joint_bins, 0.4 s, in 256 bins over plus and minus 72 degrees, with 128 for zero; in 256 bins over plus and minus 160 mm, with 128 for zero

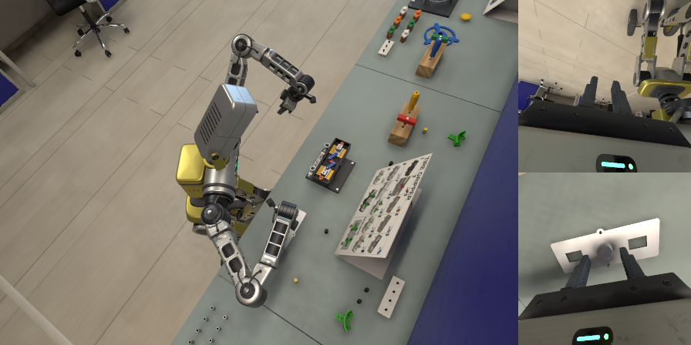R joints 99 63 -90 134 -76 92 -79, 292 -203 48, -9 5 -99, 50 87 0, 54. L joints -20 134 21 114 -43 100 18, 273 319 144, -51 13 -85, -25 -97 0, 26. Torso joints 302. Base. Camera 375 -619 1316, -14 46 -88, 99 5 -13

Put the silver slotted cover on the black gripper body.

127 128 127 128 126 127 127 124 128 128 128 128 128 128 128 60 128 128 128 128
